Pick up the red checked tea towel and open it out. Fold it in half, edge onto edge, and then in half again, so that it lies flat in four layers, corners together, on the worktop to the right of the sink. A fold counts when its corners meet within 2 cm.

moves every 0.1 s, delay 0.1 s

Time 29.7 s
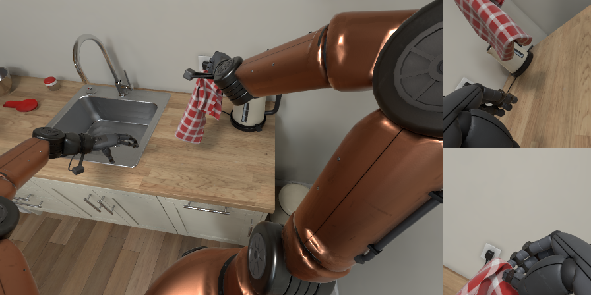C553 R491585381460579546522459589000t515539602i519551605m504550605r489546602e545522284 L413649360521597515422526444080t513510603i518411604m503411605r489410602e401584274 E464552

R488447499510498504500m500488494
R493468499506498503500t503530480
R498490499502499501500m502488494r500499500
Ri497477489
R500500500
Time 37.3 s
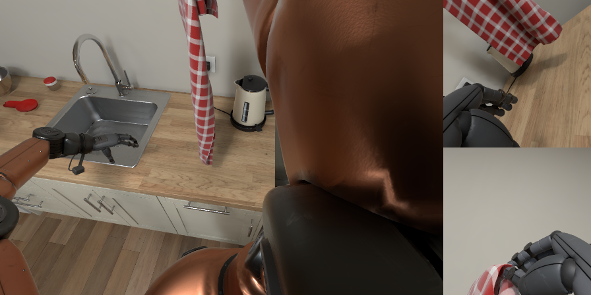C553 R488517370450558564519436574000t516542601i517552606m504546603r489545602e514520248 L413649360521597515422526444080t513510603i518411604m503411605r489410602e400584274 E464552

hold
hold
hold
hold
hold
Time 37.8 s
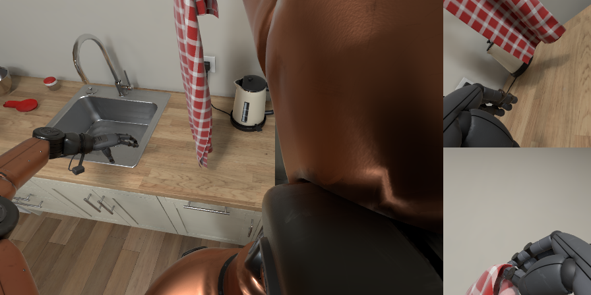C553 R488517370450558564519436574000t516542601i517552606m504546603r489545602e514520248 L413649360521597515422526444080t513510603i518411604m503411605r489410602e401584274 E464552

hold
hold
hold
hold
hold
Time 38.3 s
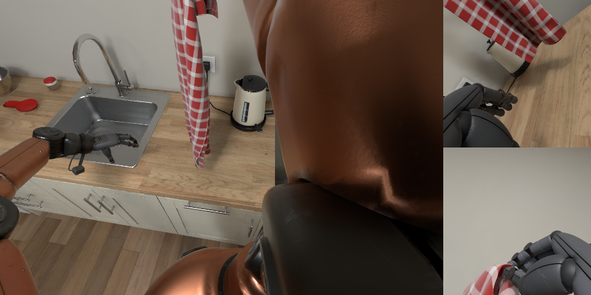C553 R488517370450558564519436574000t516542601i517552606m504546603r489545602e514520248 L413649360521597515422526444080t513510603i518411604m503411605r489410602e401584274 E464552

hold
hold
hold
hold
hold
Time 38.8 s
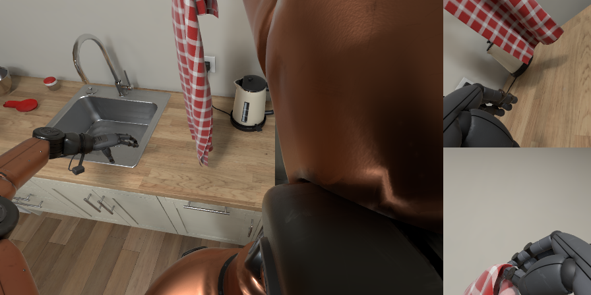C553 R488517370450558564519436574000t516542601i517552606m504546603r489545602e514520248 L413649360521597515422526444080t513510603i518411604m503411605r489410602e401584274 E464552

hold
hold
hold
hold
hold
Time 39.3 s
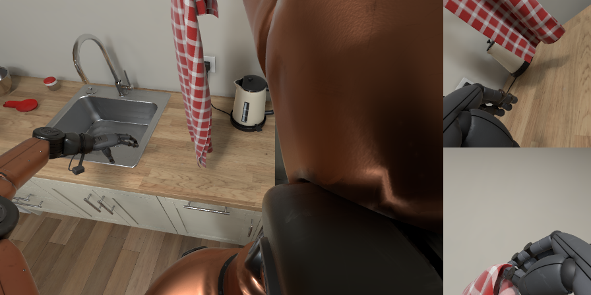C553 R488517370450558564519436574000t516542601i517552606m504546603r489545602e514520248 L413649360521597515422526444080t513510603i518411604m503411605r489410602e401584274 E464552

hold
hold
hold
hold
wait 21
Re512499501
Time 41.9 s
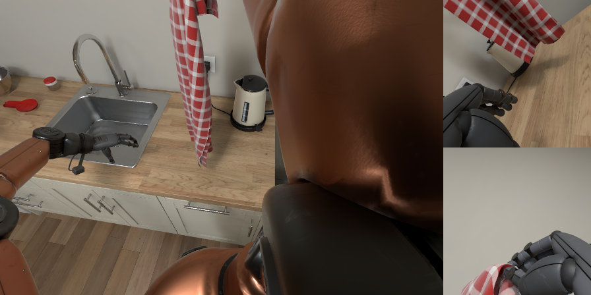C553 R488517370450558564519436574000t516542601i517552606m504546603r489545602e514520248 L413649360521597515422526444080t513510603i518411604m503411605r489410602e401584274 E464552

Re520497502
Re519497503
Re516498503
Re513499502
Re511499502
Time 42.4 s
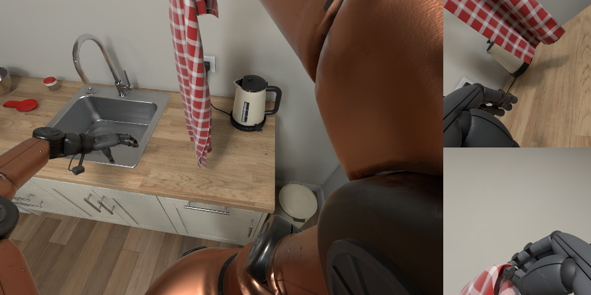C553 R488517370450558564519436574000t516542601i517552606m504546603r489545602e522519248 L413649360521597515422526444080t513510603i518411604m503411605r489410602e400584274 E464552

hold
Re508500502
R500500501500501500500 L502500497499497497500t500491501i500509501m500509500r500510500
R498499503500503500500 L507499492499490490500t500489501i500512501m500512500r500512500
R496499505500504500500 L511499488500484483500t500487501i500513501m500512500r500512500
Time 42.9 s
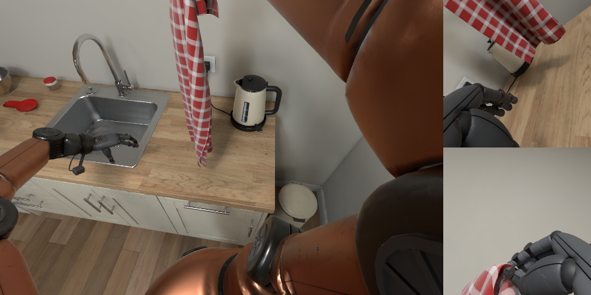C553 R488517371450558564520436574000t516542601i517552606m504546603r489545602e526519249 L413649360522596515423527442080t513508604i518413605m503412605r490412602e400584273 E464552

R495499505500505500500 L511500486500482481500t500488500i500511500m500512500r500512500
R496500506500505500500 L511500486500482481500t500494500i500501500m500505500r500506500
R497500508500505500500 L512500486500481481500t500486500i500507500m500504500r500506500
R497500508500505500500 L512500486500481481500t500496500i500503500m500505500r500504500
R496500507501505500500 L512501485500482481500t500497500
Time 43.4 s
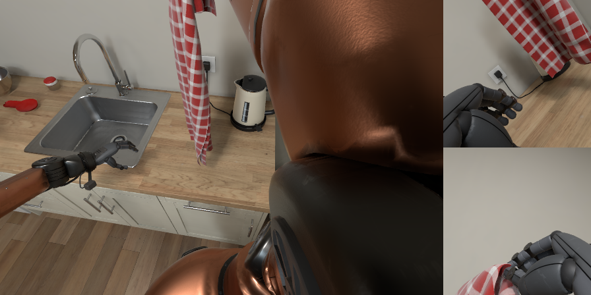C553 R486517374455559568525436572000t516542601i517552606m504546603r489545602e515520251 L419649354545586525455546423053t513493605i518427606m503427605r490428602e387584257 E464552

R495499506501505500500e480504504 L513501485500482481500t500496499i500502499m500502499
R496499506500506500500e479505504 L515501486500482481500t501480496i500510499m500505499
R497499506500506500500e477505504 L516501488500483481500t500501500i500501500m500501500
R497499506500505500500e477506504 L517501491500483481500
R496499506500505500500 L517502494500483482500e528602466
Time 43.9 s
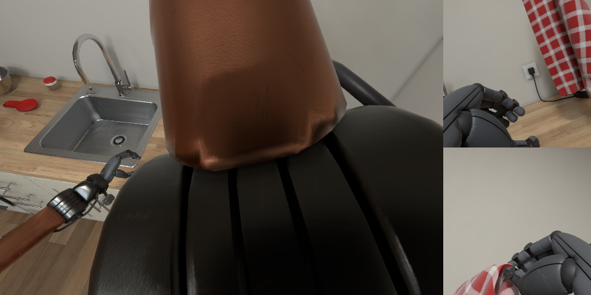C553 R484517379464558573533436569000t516542601i517552606m504546603r489545602e502522253 L428649346562565545507552415029t513477603i518436605m503434605r490431602e378611235 E464552

R496499506500505500500 L519504497500482483500e545596478
R497499506500504501500 L521506501499482483500t500502500e553579489
R498499506500504501500 L521507503499484484500e540548498
R498499505500504500500 L520507504500486486500t500501500e518518505
R496500505500504500500 L520508504500487486500e505504511
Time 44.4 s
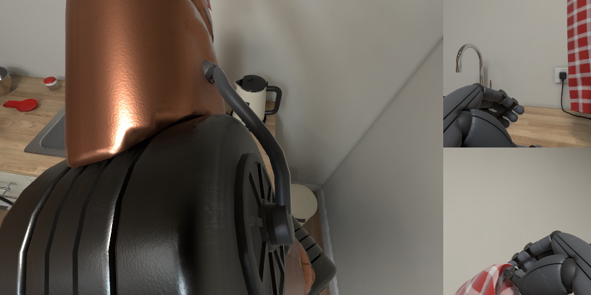C553 R482517382470558575540436566000t516542601i517552606m504546603r489545602e491526257 L438651345562545565550541424043t513488605i518432606m503433605r490431602e398655225 E464552

R496499506501504500500 L524508505500485484500e503499519
R497499507500505500500 L527508507500482482500e504497529
R498500507500505500500 L529507508500481481500e506494539
R497500507500505500500 L528508509500481481500e510490547
R496499507500505500500 L528508509500481481500e514486553
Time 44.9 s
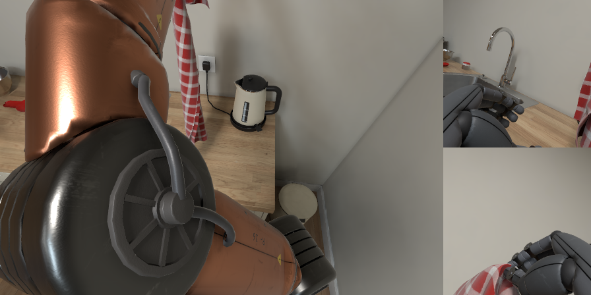C553 R480517386476559578545436562000t516542601i517552606m504546603r489545602e481531261 L452655349550527582580520444043t513489605i518432606m503433605r490431602e401655237 E464552

R496500506500505500500 L525507507500484483500e517486549
L514504504500491491500e511492528
Le504497509
L500499499
hold
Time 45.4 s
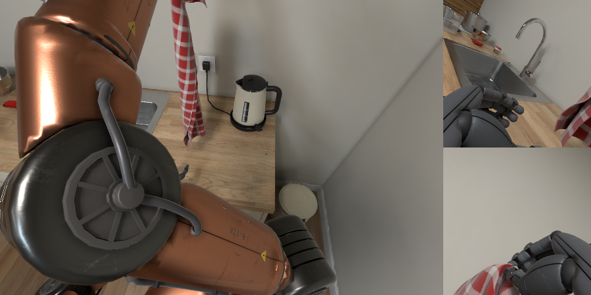C553 R479517388481559579549436559000t516542601i517552606m504546603r489545602e475535265 L461657352536517592593500463044t513489605i518432606m503433605r490431602e407650256 E464552

hold
hold
hold
hold
hold
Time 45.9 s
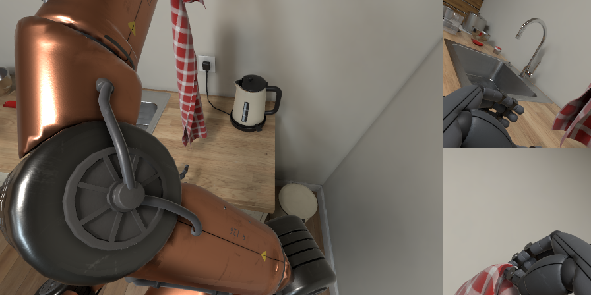C553 R479517388481559579549436559000t516542601i517552606m504546603r489545602e475535265 L461657352536518592593500463044t513489605i518432606m503433605r490431602e407650256 E464552

hold
hold
hold
hold
hold
